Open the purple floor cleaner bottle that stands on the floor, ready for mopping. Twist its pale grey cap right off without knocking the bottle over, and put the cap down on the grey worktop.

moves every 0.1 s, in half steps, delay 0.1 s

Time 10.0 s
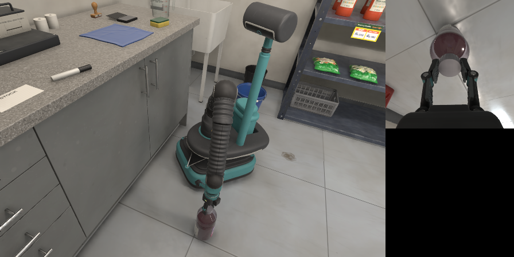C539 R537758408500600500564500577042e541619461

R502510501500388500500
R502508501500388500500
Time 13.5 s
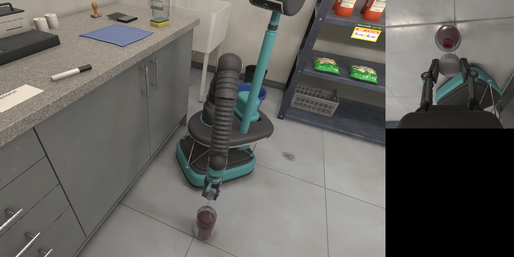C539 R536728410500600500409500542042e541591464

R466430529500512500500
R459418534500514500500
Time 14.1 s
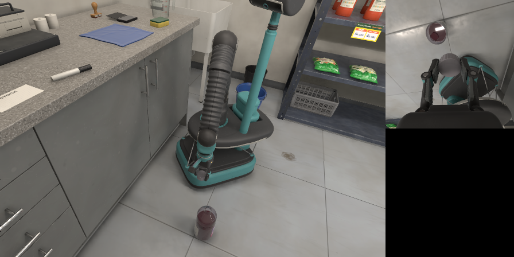C539 R523703421500600500417500555042e536576484

R451408538502516501500
R448408535500516500500
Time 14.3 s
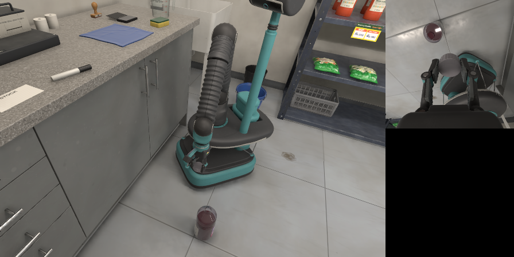C539 R518693425500600500420500560042e536571492

R448406535500516500500
R451406535503518500500
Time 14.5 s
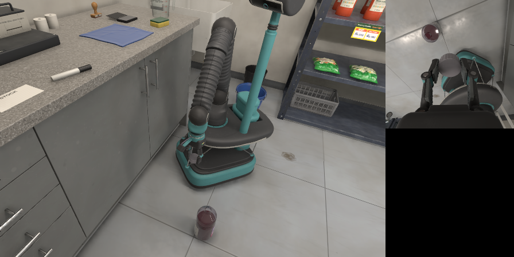C539 R512683428500600499424501565042e536568501

R451404538503518500500
R451406540502516501500
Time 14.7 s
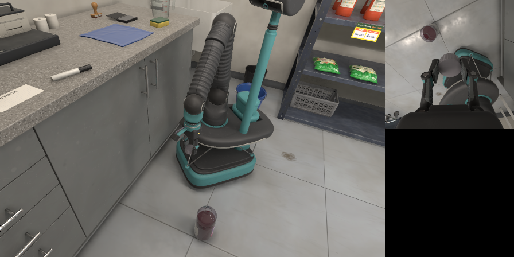C539 R507673432500600499428501570042e536566508

R453406542502516501500
R454406540502516501500
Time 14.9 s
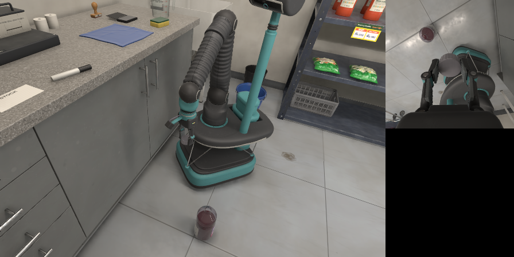C539 R502663437500600499432501574042e538564515

R453406539502516501500
R453406539503516500500
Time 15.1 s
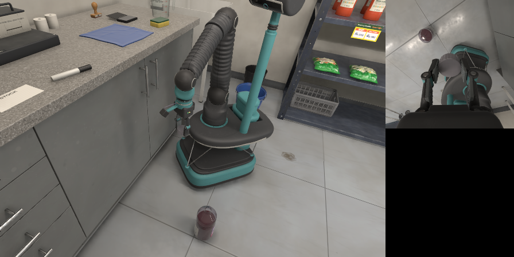C539 R497653441500600499437501578042e539563521

R452406536503518500500
R452408536502518501500
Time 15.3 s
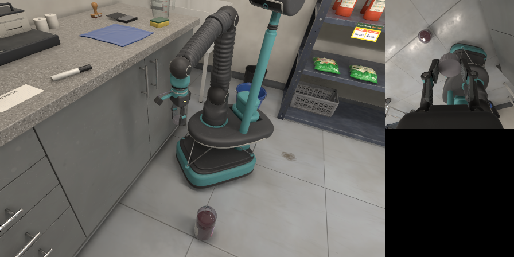C539 R492643445500600500442500581042e540562525

R453410539500516500500
R453408539500516500500
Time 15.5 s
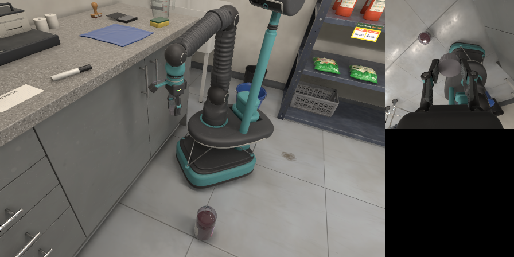C539 R487633449500600500448500585042e541562528

R450408539502516501500
R448408538503516500500
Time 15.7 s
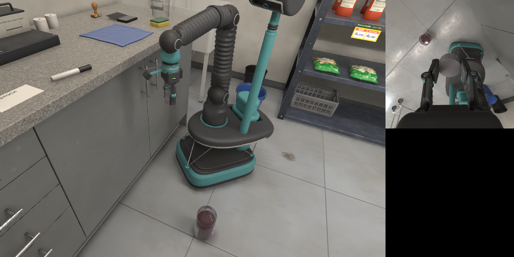C539 R482623454500600499453501588042e542561530

R448408538503516500500
R450408536502516501500
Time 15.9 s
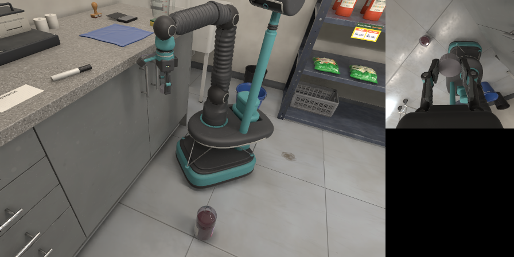C539 R477613458500600499458501591042e541561530

R447408539502518501500
R445408543500518500500
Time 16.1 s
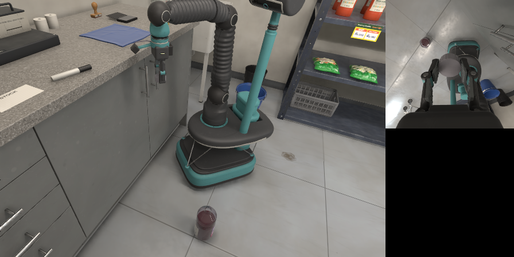C539 R472603462500600500463500593042e540562529

R441414544500516500500
R436420546502516501500
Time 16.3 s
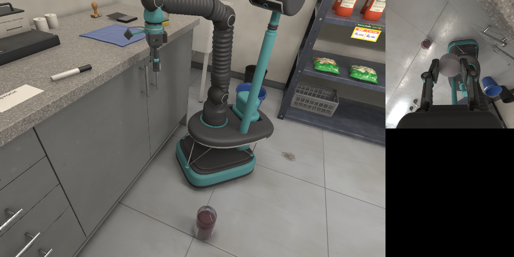C539 R466594467500600499470501595042e537562528

R428432550503516500500
R424444552503516500500
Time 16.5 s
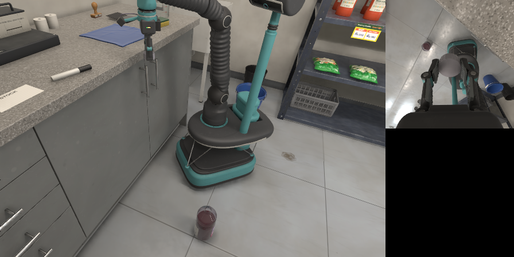C539 R459585472500600499475501597042e533563526

R421464552502516501500
R423482550502516501500
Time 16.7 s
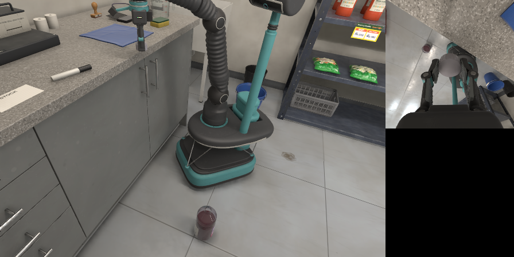C539 R451580478500600500481500598042e526564523

R429500546500512500500
R442512540500510500500
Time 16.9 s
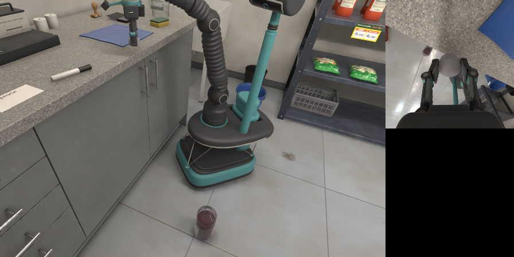C539 R443578483500600500487500599042e520566522

R460520530502508501500
R472528518502508501500
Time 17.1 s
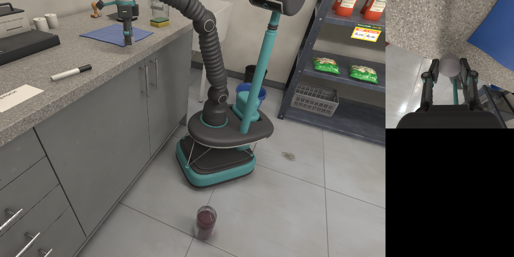C539 R438580487500600499490501600042e516567522

R487526510
R495520506500504500500
